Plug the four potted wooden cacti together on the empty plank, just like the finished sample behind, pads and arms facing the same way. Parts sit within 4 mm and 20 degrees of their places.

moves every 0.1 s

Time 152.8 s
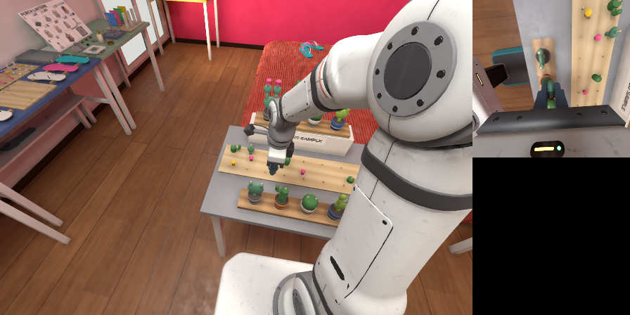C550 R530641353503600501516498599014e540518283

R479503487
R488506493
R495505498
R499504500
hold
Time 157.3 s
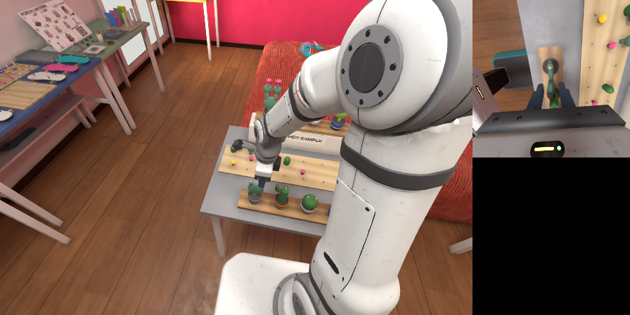C550 R524652349503600501516499599031e537520290

R500493500
R500487500
R500482500
R501477501
R501474505
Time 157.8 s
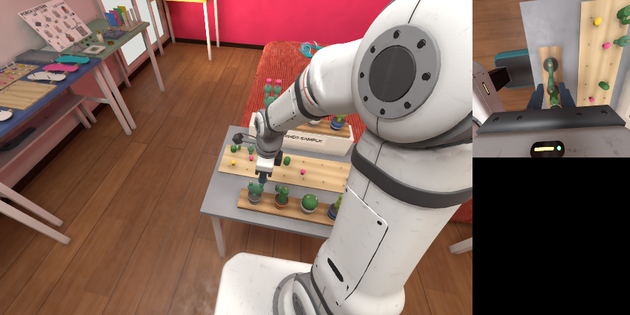C550 R524644350503600501516499599031e538518284

R499480519
R497489534
R495499544
R495504547
R495508545
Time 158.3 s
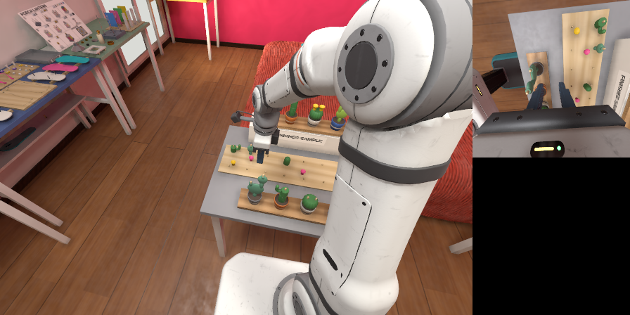C550 R522639367503600501516499599031e537522294

R495511544
R496515543
R496518542
R497520541
R497520541
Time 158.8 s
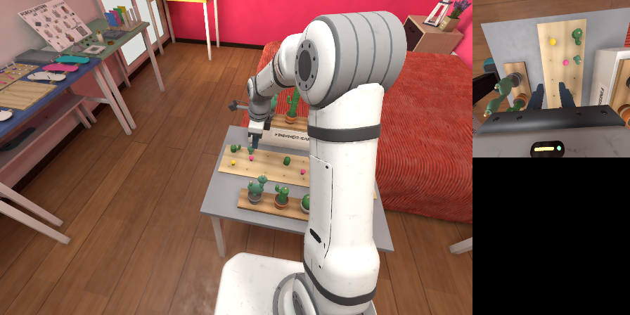C550 R520647390503600500516499599031e534533315

R497520539
R496521537
R497524535
R498528532
R499535522
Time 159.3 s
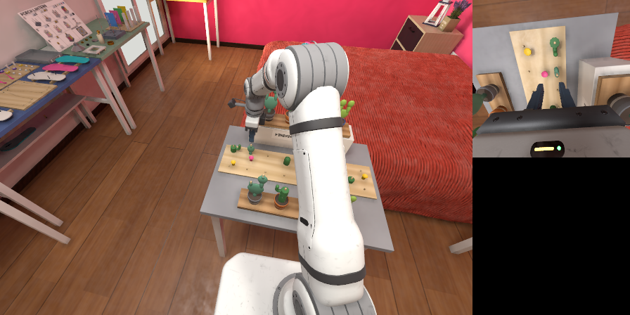C550 R518660410503600500516499599031e531548332

R499539511
R501537502
R502533499
R502526498
R500520499
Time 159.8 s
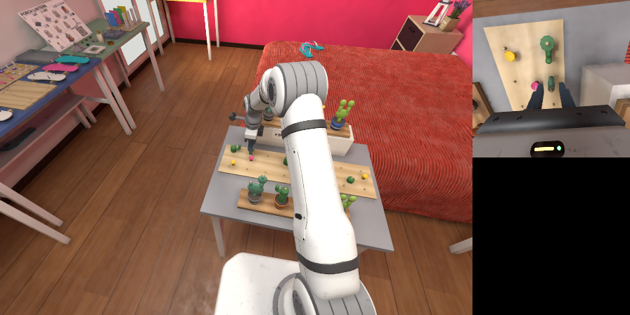C550 R519678412503600501516499599031e530559341

R500513499
R500507500
R500503500
R500502500
hold
